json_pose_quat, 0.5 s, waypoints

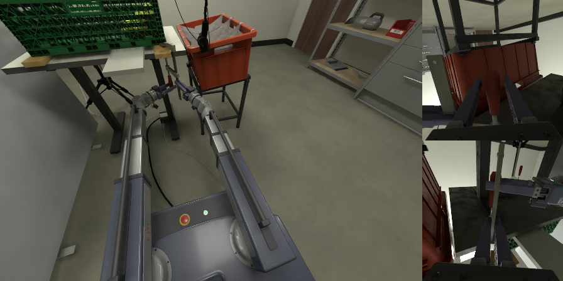R 850 -70 575, 87 44 23, -45 89 0, 6. L 930 -35 520, 56 -83 0, 83 56 0, 43. Camera 34 -23 978, 62 -19 -76, -29 -96 0
{"right": {"position": [0.850, -0.070, 0.575], "rotation": [0.764, -0.142, 0.602, 0.183], "gripper": 0.006}, "left": {"position": [0.930, -0.035, 0.520], "rotation": [0.627, 0.331, 0.623, -0.330], "gripper": 0.043}}

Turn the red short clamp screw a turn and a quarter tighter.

{"right": {"position": [0.851, -0.069, 0.575], "rotation": [0.762, -0.143, 0.605, 0.182], "gripper": 0.000}, "left": {"position": [0.929, -0.037, 0.520], "rotation": [0.556, 0.438, 0.553, -0.439]}}
